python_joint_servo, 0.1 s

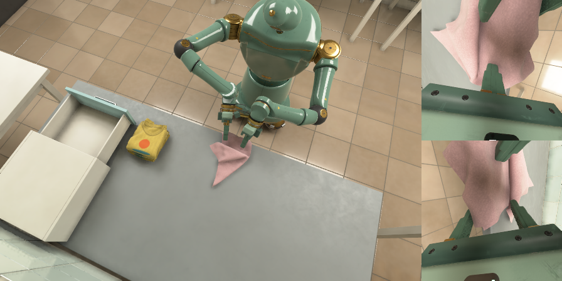R joints 128 31 -111 112 -159 66 161, 691 -67 -1, 77 24 -60, 58 13 80, 71. L joints 100 13 -62 90 82 -114 -2, 710 27 17, 57 -10 -82, -80 18 -57, 0. Torso joints 75. Base. Camera 1147 67 1060, -35 -17 -92, -39 92 -2
right.servo_j([2.235, 0.548, -1.929, 1.957, -2.779, 1.160, 2.808])
right.gripper.move(0.071)
left.servo_j([1.740, 0.235, -1.088, 1.567, 1.427, -1.987, -0.039])
left.gripper.move(0.000)
torso.move(0.075)
base.move(0.000, 0.000, 0.000)

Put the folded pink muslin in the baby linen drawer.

right.servo_j([2.241, 0.550, -1.924, 1.960, -2.769, 1.163, 2.801])
right.gripper.move(0.065)
left.servo_j([1.738, 0.234, -1.089, 1.564, 1.428, -1.986, -0.041])
